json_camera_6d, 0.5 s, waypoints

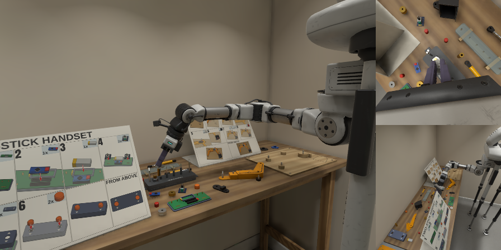R -113 149 839, -47 87 16, 3 -17 99, 10. Base. Camera 379, -3 -99 -17
{"arm": {"position": [-0.113, 0.149, 0.839], "rotation": [-0.882, -0.469, -0.052, 0.032, -0.168, 0.985], "gripper": 0.010}, "base": [0.000, 0.000, 0.000]}

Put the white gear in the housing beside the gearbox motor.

{"arm": {"position": [-0.113, 0.161, 0.841], "rotation": [-0.881, -0.470, -0.044, 0.041, -0.168, 0.985], "gripper": 0.000}, "base": [0.000, -0.001, 0.000]}
